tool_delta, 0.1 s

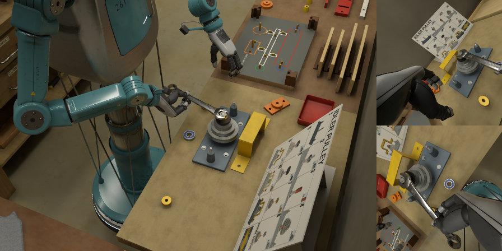R -44 925 959, 65 16 74, 7 96 -26, 0, tips 17 41 123, 23 56 125, 6 53 125. L 80 887 1041, 0 100 0, -73 0 69, 58, tips 15 -10 125, 24 -83 125, 6 -83 125. Base. Camera 1899, -3 74 67, 100 4 0

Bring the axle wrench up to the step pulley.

R504501501500500500500t503546467i494469481m498476484 L500500500500500500501i500500500m500501500 B500500500
